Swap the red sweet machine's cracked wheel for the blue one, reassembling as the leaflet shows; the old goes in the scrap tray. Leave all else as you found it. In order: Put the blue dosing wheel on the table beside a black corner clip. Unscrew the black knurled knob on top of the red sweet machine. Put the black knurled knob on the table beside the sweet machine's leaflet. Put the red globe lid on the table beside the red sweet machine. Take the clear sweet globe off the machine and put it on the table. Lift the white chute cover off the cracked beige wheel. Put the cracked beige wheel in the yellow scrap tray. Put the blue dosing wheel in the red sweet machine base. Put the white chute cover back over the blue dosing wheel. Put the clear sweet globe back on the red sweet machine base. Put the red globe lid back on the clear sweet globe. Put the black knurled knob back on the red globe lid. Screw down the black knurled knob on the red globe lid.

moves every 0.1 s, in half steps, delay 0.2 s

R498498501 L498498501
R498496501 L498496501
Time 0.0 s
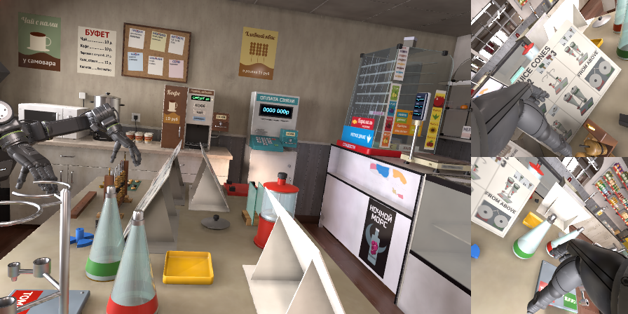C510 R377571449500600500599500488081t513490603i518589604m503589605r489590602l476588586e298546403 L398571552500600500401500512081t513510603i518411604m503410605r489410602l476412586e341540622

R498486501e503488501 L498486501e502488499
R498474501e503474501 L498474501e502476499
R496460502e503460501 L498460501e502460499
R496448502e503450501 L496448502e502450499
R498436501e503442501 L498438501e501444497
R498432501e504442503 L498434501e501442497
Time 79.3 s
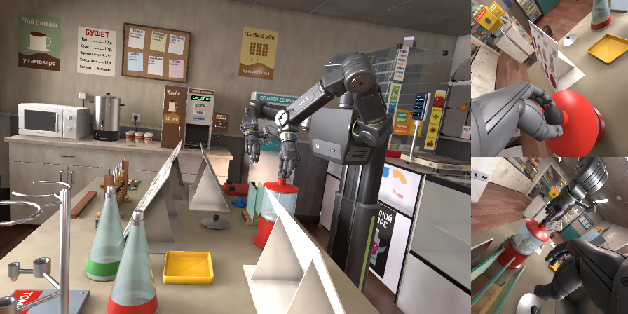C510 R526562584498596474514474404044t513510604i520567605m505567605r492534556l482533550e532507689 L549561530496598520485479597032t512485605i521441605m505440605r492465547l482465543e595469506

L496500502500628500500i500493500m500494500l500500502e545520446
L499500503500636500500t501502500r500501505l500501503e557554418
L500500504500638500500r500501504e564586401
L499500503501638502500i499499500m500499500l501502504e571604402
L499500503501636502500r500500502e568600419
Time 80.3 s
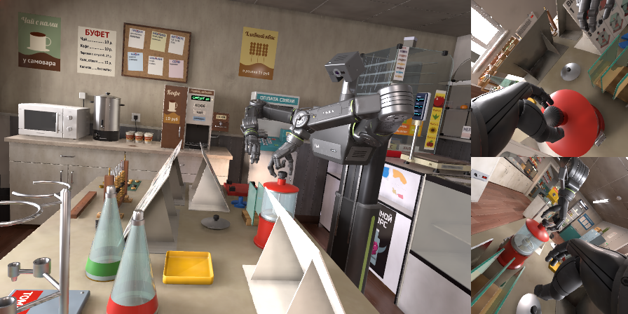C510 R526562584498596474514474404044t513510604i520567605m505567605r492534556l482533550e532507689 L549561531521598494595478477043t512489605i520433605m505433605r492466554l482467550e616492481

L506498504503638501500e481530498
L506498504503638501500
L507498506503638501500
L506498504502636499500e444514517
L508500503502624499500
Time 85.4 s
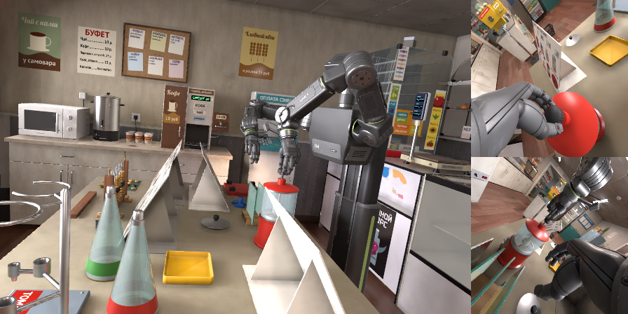C510 R526562584498596474514474404044t513510604i520567605m505567605r492534556l482533550e532507689 L549556530494598520476479595027t513482605i520442605m505442605r491464547l482465542e597465508

L515484429500512500500
L518506401497518499500
L521536384497528499500t500485496i498509498
L525558380496534500500t501483496i498510498m500506498e559566415
L536580388494540501500t501481495i498511497m500507497e566596405
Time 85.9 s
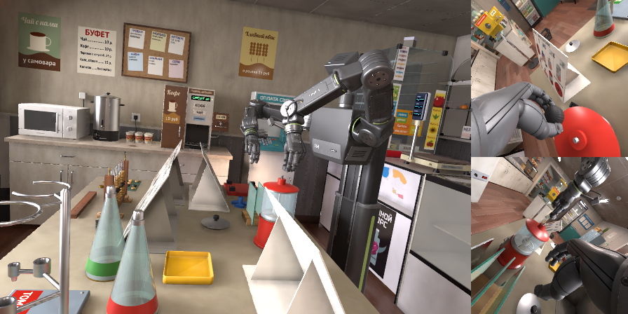C510 R526562584498596473514474404044t513510604i520567605m505567605r492534556l482533550e532507689 L552554515497598520486480597027t513482605i520442605m505442605r491464547l482465542e607467498

L548596400494544501500m500508497e578618404
L560604412494546501500e594630414
L570608423495546503500e608634429
L577610433493546503500e621634448
L580612440493546503500e631634467
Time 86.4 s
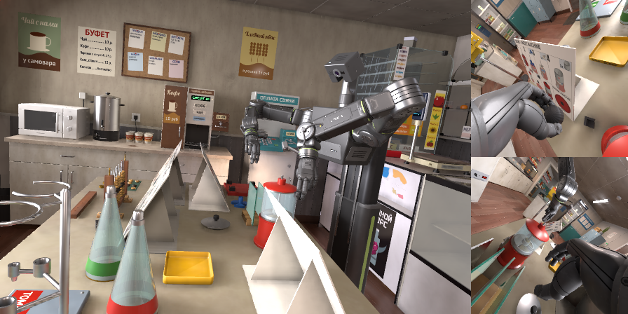C510 R526562584498596474514474404044t513510604i520567605m505568605r492534556l482533550e532507689 L563576491504598517521483596027t512481605i519442605m505442605r491464547l482465542e626492479

L582614444495546503500e628622486
L581614447495542503500e615598506
Re497504499 L573612453495538503500e587570510
L561610460495532503500e552546511
Re497502499 L543604473496524502500e511532504
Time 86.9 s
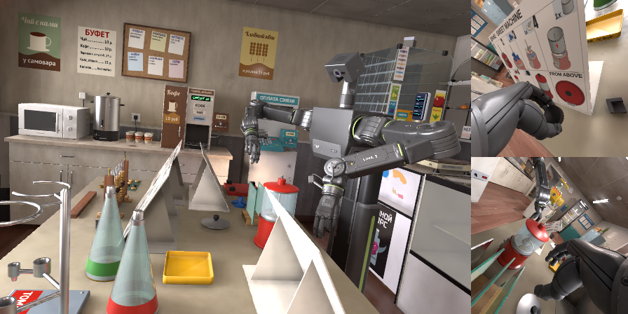C510 R526562584498596474514474404044t513510604i520567605m505567605r492534556l482533550e532508689 L578599480506599512549486586027t512481605i519442605m505443605r491464547l482465542e651516476

L526598485496518502500e482526500
L514590496e465530496
L505580502e461532496
L504560503e469532499
L502542504
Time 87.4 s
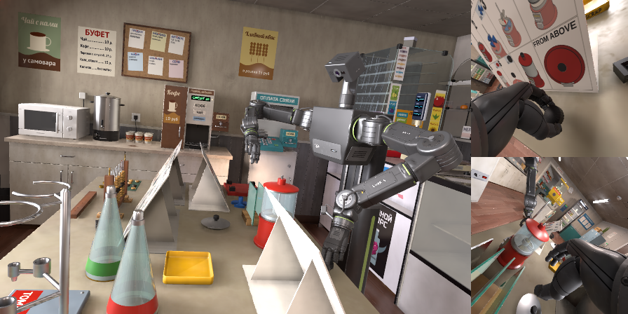C510 R526562584498596474514474404044t513510604i520567605m505567605r492534556l482533550e532508689 L584620476507599509559488580027t512481605i519442605m505443605r491464547l482465542e649523476

L502522504
Lt502484496i499510497m500506498
Lt502487497i499508498m501505499
Lt502485497i499509498
Lt502483496i499510498m500507498
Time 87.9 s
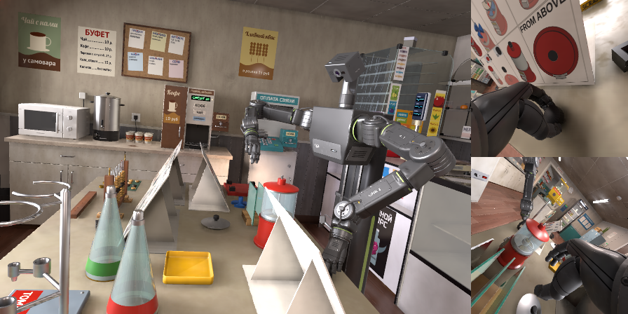C510 R526562584498596474514474404044t513510604i520567605m505568605r492534556l482533550e532508689 L584626476507599509559488580027t512481604i520442605m505442605r491464547l482465542e646525476

Lt502486497i499508498m500506498
Lt501495499i500503499m500502499
Lt500501500i500499500m500499500
Lt500501500i500499500m500498500
Lt500502500i499498500m500498500
Lt500502500i499497500m500497500
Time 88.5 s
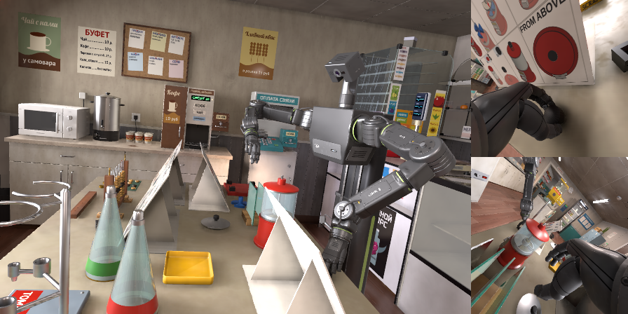C510 R526562584498596474514474404044t513510604i520567605m505567605r492534556l482533550e532508689 L584626476507599509559488580030t512483605i520441605m506441605r491464547l482465542e646525476

Lt500505500i500494500m500494500r500501501l500501501
Lt501510500i500490500m500489500r500500503l501502502
Lt501508500i501488500m500490500r500501503l500501504
Li501489500r500502504l500501503
Li501492500r500502504l500501505
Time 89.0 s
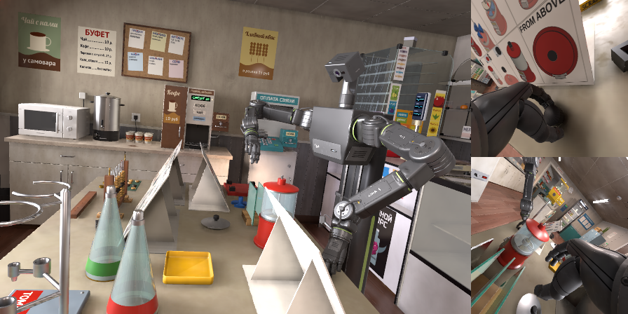C510 R526562584498596474514474404044t513510604i520567605m505567605r492534556l482533550e532508689 L584626476507599509559488580050t512492605i520430605m506430605r491465550l482466545e646525476

Li500495499
hold
Lr500500502
L503496501i500502500
L503476501i500504501
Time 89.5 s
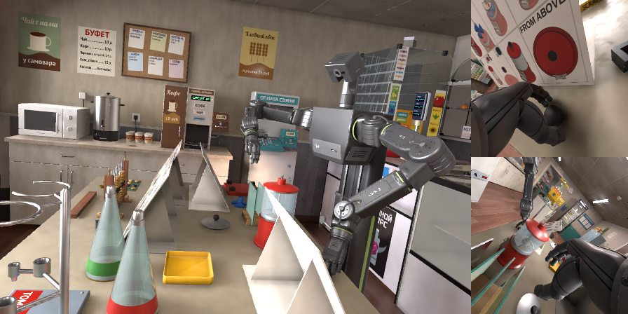C510 R526562584498596474514474404044t513510604i520567605m505567605r492534556l482533550e532508689 L584626476507599509559489580055t512494605i520424604m506429605r492467554l482467549e646525476

L501450502
L499430503500502500500
L496418506500508500500i500501500
L482408517500520500500
L468400531499532503500
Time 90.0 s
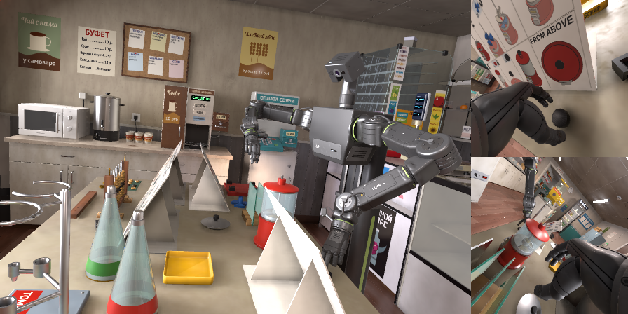C510 R526562584498596474514474404044t513510604i520567605m505567605r492534556l482533550e532508689 L584615476507599509561489579053t512494605i520428605m506428605r492467555l482467549e653522476

L452388544497548504500
L445380552497560504500
L442376560497570504500
L444378564498574505500
L447380567498578505500
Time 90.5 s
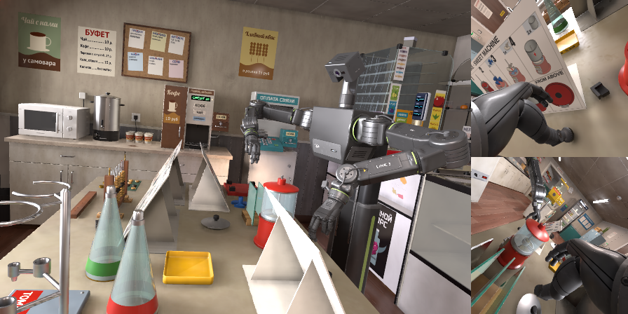C510 R526562584498596474514474404044t513510604i520567605m505567605r492534556l482533550e532508689 L574591485508600505585491552053t512494605i520428605m506428605r492467555l482467549e659518478

L451382569499578507500
L453386575499580507500
L456388580501580506500
L458394588501578506500
Re500500500 L460400598503576505500e431470488
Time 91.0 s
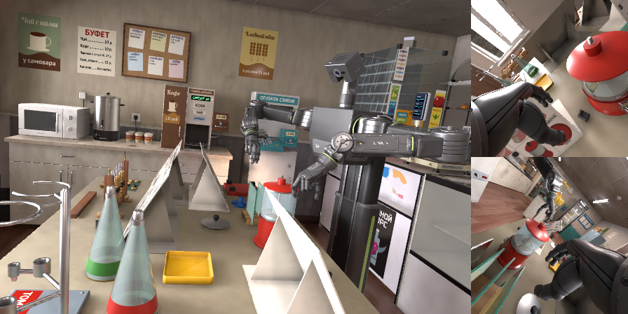C510 R526562584498596474514474404044t513510604i520567605m505567605r492534556l482533550e532508689 L562563502504600499599496491053t512494605i520428605m506428605r492467555l482467549e655515477

L461420605503568505500e422464490
L462444608504560505500e413464494
Re499496498 L461476605504550503500e408476497
L461504596504540503500
L469534570
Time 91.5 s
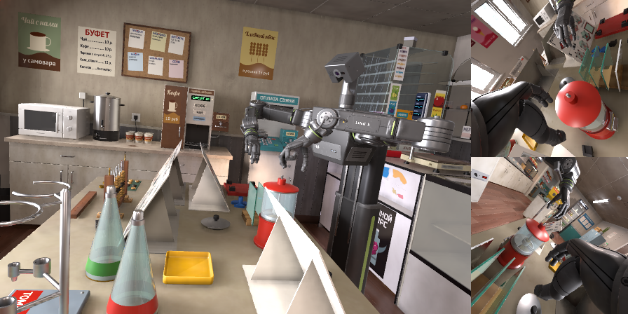C510 R526562584498596474514474404044t513510604i520567605m505567605r492534556l482533550e532508689 L554550522500600499586499449053t512494605i520428605m506428605r492467555l482467549e639509475

L480556542503512501500
L491568519
L499572507
L502558504
L501542502
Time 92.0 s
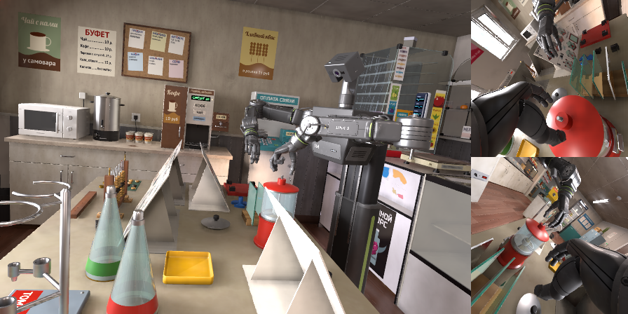C510 R526562584498596474514474404044t513510604i520567605m505567605r492534556l482533550e532507688 L549561531500600500580500440053t512494605i520428605m506428605r492467555l482467549e629511475

L501522502
hold
hold
L503500501
hold
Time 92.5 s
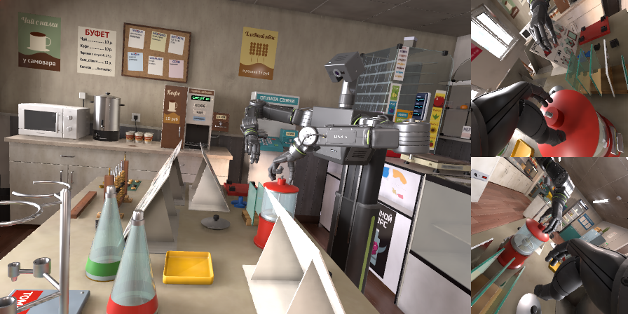C510 R526562584498596474514474404044t513510604i520567605m505567605r492534556l482533550e532507688 L549567531500600500580500440053t512494605i520428605m506428605r492467555l482467549e628513475

Lt500498500i500503500m500503500
Lt500492500i500509500m500508500
L503498501498498501500t500488500i500512500m500512500
Lt500489500i500512500m500512500
Lt500489500i500512500m500512500
L503500501500500500500t500490500i500511500m500511500
Lt500499499i500500499m500500499
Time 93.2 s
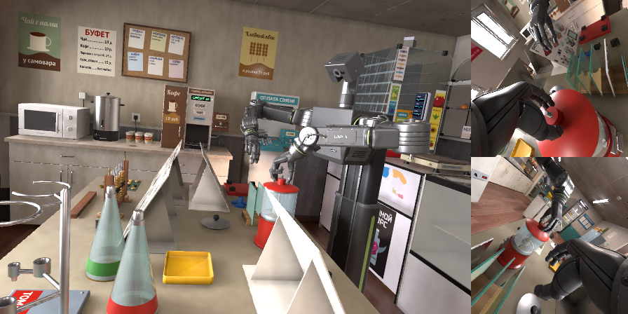C510 R526562584498596474514474404044t513510604i520567605m505567605r492534556l482533550e532507688 L549567531500600500580500441029t513482605i520441605m506441605r492467555l482467549e628513475

Lt501492498i499501499m499502498r500499499
L503498501t502484495i498504497m499505496r500500498l501500498
L501484502t502482495i499507498m499507497r500500497
L501466502t501481495i499510498m500510497
L502442504t501482495i499511498r500500498l501500498
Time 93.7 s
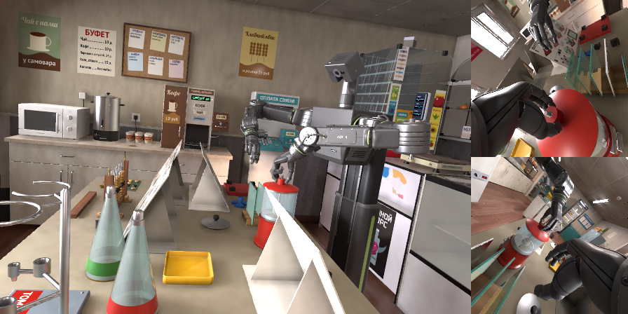C510 R526562584498596474514474404044t513510604i520567605m505567605r492534556l482533550e532507688 L549567531500600500580500440023t513479604i520444605m505444605r492466554l482467548e628513475

L502426504r500500498e503470501
L502422504r500500498l500500498
L504432503
L503456501i499509497r500500498l500500498
hold
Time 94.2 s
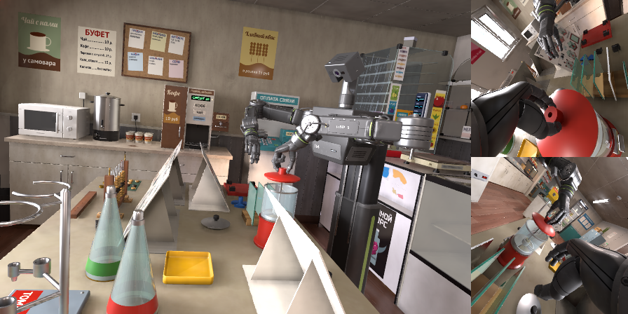C510 R526562584498596474514474404044t513510604i520567605m505567605r492534556l482533550e532507689 L549554531499600500580500440022t513479604i520445605m505444605r492467550l482467546e629508475

hold
hold
L511488481r500499499l500499499
L524476458500498500500
L537468428500494500500
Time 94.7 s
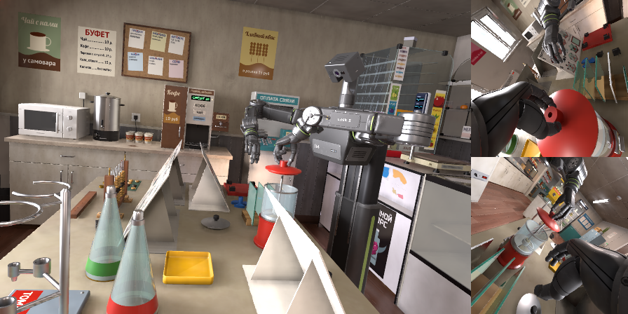C510 R526562584498596474514474404044t513510604i520567605m505568605r492534556l482533550e532507689 L549550531500600500580500440022t513479604i521445605m505444605r492467549l482467544e630507475

L544468411500494500500
L547480403500492500500r500499499l500499500
L545496404500492500500
L542516412500492500500
L541536423500492500500
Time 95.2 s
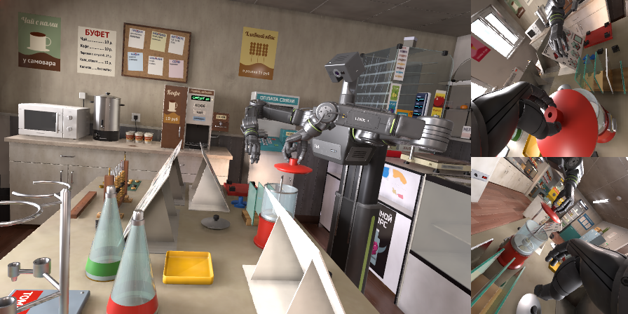C510 R526562584498596474514474404044t513510604i520567605m505567605r492534556l482533550e532507689 L557545514499600500583501444022t513479604i521446605m505444605r492465548l482466543e647511475

L540560435499492498500r499499499l500499499
L542580447499490498500
L542600463500490500500
L544616475498488501500
L546628490498488501500
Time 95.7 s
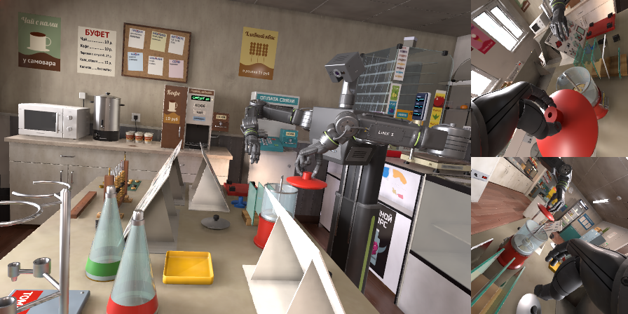C510 R526562584498596474514474404044t513510604i520567605m505567605r492534556l482533550e532507688 L566557499499600501586501449022t513479604i521446605m505444605r491464547l481465542e660515478

L548634504500486500500
L549636519500488500500
L547636533500488500500
L542628551498490501500
L534614563498490501500
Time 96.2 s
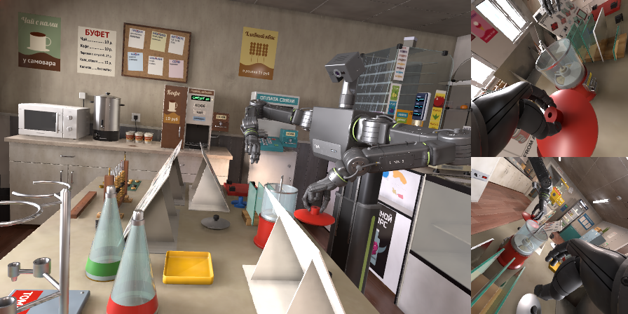C510 R526562584498596474514474404044t513510604i520567605m505567605r492534556l482533550e532507688 L576586498499600501591501458021t513479604i521446605m505444605r491464546l481465542e665517480

L520596561501494502500
L509582551501496502500e441524483
L502576532
L501570515
L501558506
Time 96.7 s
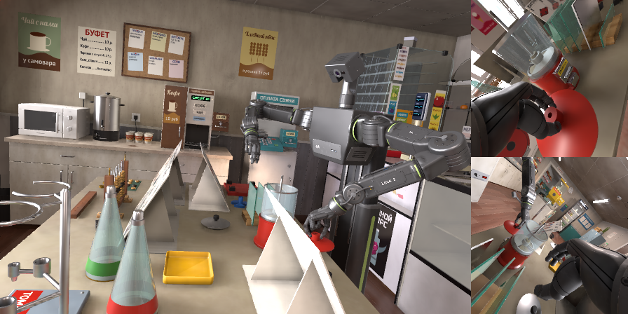C510 R526562584498596474514474404044t513510604i520567605m505567605r492534556l482533550e532507688 L581610509499600500593501463021t513479604i521446605m505444605r491464546l481465542e656522477

L502540504500500500500
L502520504
hold
hold
hold
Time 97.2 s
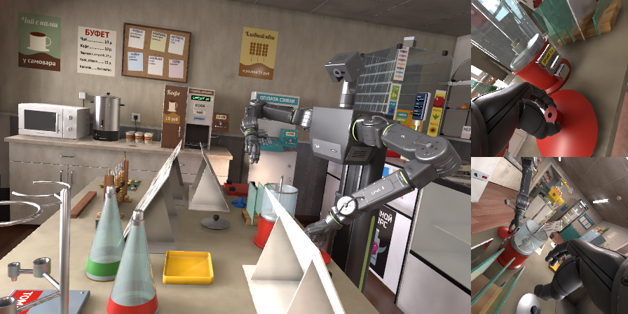C510 R526562584498596474514474404044t513510604i520567605m505567605r492534556l482533550e532507688 L581620510499600500593501463021t513479604i521446605m505444605r491464546l481465542e651525476

hold
R510486484 Lt501491498i499504499m500505498
R522470463 L500498500t500499500i500500501m500501500
R538450436 L502496499t500501500i500499500m500499500
R551438416 L502492499t500501500i500498500m500498500
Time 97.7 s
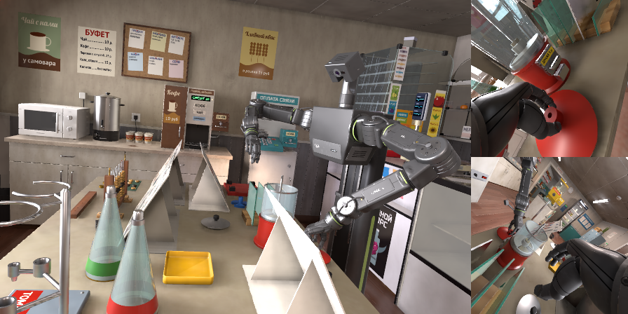C510 R527560581498596474514474404044t513510604i520567605m505567605r492534556l482533550e531506686 L580620510499600500593501463023t512480604i521445605m505444605r491464546l481465542e650526476

R565438403e476428401 L503478501t500501500m500498500
R573444397 L501460502t500502500i500497500m500497500
R580460396 L502444504t500508500i500491500m500492500r500501503l500501503
R579476401 L503436501502500499500t500511500i500487500m500488500l500501502
R573492415 L502444495509500496500t500508500i499489500r500501506l500501504
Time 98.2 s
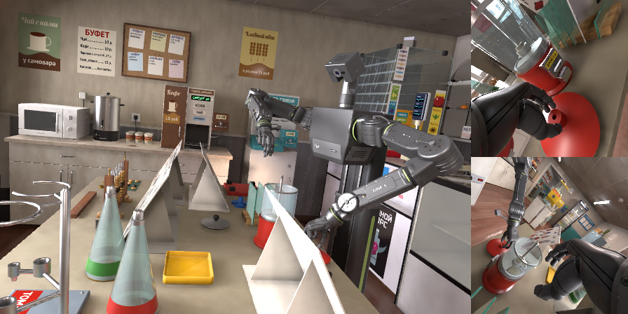C510 R540548560498597474514475404044t513510604i520567605m505568605r492534556l482533550e526492665 L581614510499600500593501463031t512484605i521441605m505439606r491464547l481465543e654523477

R560508434 L501454484520500491500r500501503l501502503
R539526460 L499464474531500486500l501502503
R521540479 L496466469539500484500r500500502l501501503
R510546493 L495466465545500483500r500500503
R504546500 L496464462550500483500r500500502
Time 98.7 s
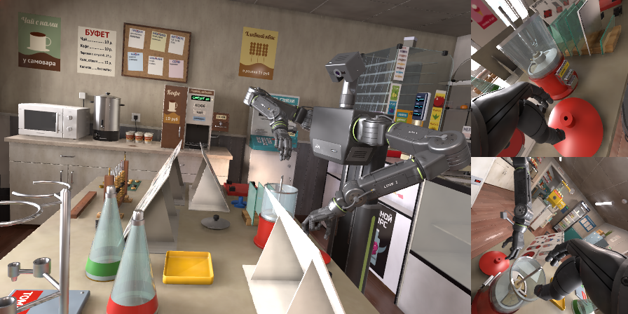C510 R552551546498597474514475404044t513510604i520567605m505568605r492534556l482533550e523496648 L581605505507599515593499464050t512492605i520430605m505430605r491466552l482468548e659519478

R503538501 L494464463546500485500r500500502l500500501
L496466469539500488500
L496472478525500493500
L499484489514500496500
hold
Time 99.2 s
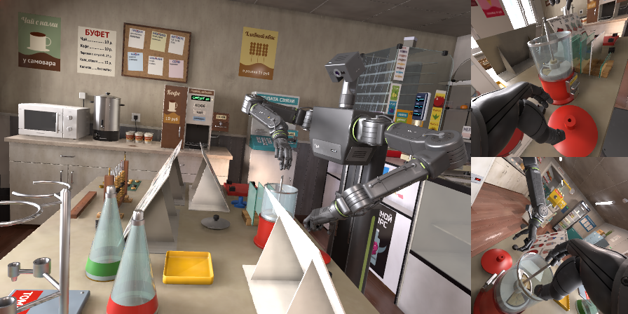C510 R552558546498596474514474404044t513510604i520567605m505567605r492534556l482533550e522503647 L580598498517588544593501464050t512492605i520430605m505430605r491466555l482467550e655519477

hold
L501498502
hold
hold
R502500504
R501500506 L500498504
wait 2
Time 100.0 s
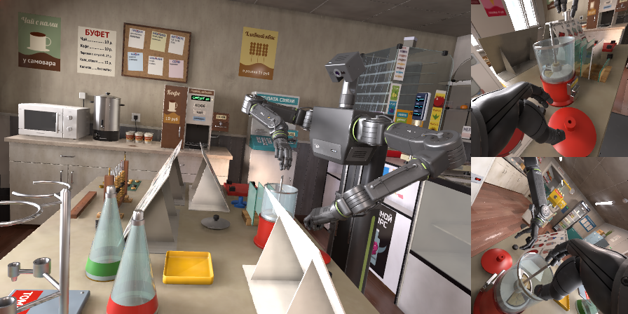C510 R552558546498596474514474404044t513510604i520567605m505567605r492534556l482533550e522503647 L580597498518587546593501464050t512492605i520430605m505430605r491466555l482467550e655519476

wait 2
Ri500501500
Rt500496501i500506501m500503501r500499503
Rt500489501i499514501m500510501r500500518l501497509
Rt500483500i498515500m499517501r498520541l499506530
Rt500484498i498513498m498518499r498547542l496532540
Ri499509498r498556525l493555525
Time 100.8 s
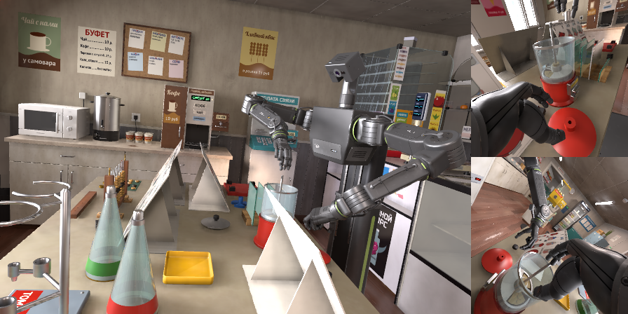C510 R552558546498596474514474404060t513503605i519578607m505574606r492532568l483531556e522503647 L580597498518587546593501464050t512492605i520430605m505430605r491466555l482467550e654519476

Rm499506499r500537506l495543508
Rr500516498l499523495
Rr500505499l500509495
R501504502t500507501i500497501m500496500r500498499l500497501e500498496
R502522504t500513501i500491501m500491500r500491500l500491503e498512496
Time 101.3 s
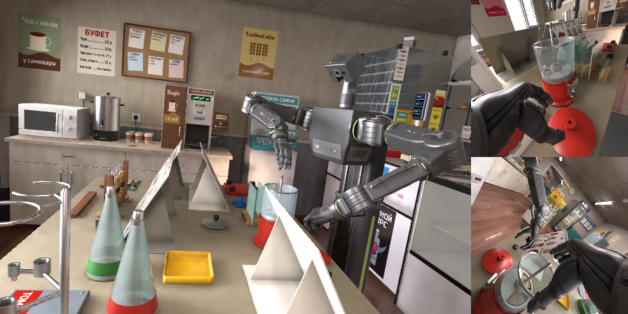C510 R552558546498596474514474404081t513490603i518589604m503589605r489589602l477583589e522503647 L580597498518587546593501464050t512492605i520430605m505430605r491466555l482467550e654519476

R502544504t500515501i500488501m500488500r500488500l500488503
R502564504t500512500i500488500m500488500r500488500l500488501
R502574504t500511500i500489500m500488500r500488500l499492499
R502576504t500513500i500488500m500488500r500488500
R504568505t500506500i500488500m500488500r500488500l500501499
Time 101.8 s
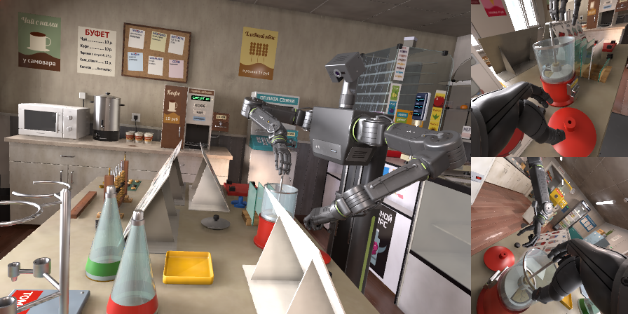C510 R552566546498596474514474404056t513507605i518575605m503575605r489575602l478566593e521511646 L580597498518587546593501464050t512492605i520430605m505430605r491466555l482467550e655520477

R502552504t500503500i500495500m500495500r500495500l500499500
R502536504t500503500i500495500m500495500r500496500
Ri500498500m500499500r500498500
Rt500510498i500495499m500497499
Rt500502500i500498500m500499500
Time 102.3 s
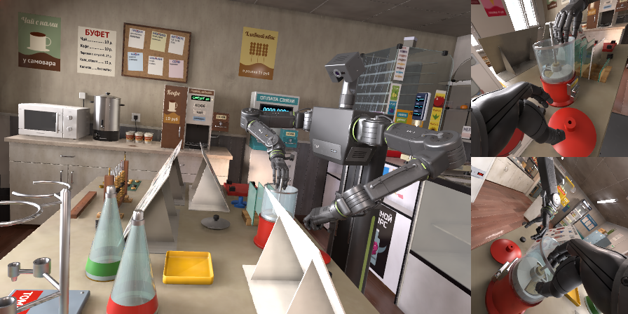C510 R552579546499596474514474404034t513516605i518562605m503563605r489563602l477563592e521521646 L580597498518587546593501464050t512492605i520430605m505430605r491466555l482467550e655520477

Rt500499500m500499500
Ri500501500
Rt500502500i500497500m500497500r500497500l500497500
Rt500504500i500495500m500495500r500495500l500495500
Rt500505500r500495500l500495500
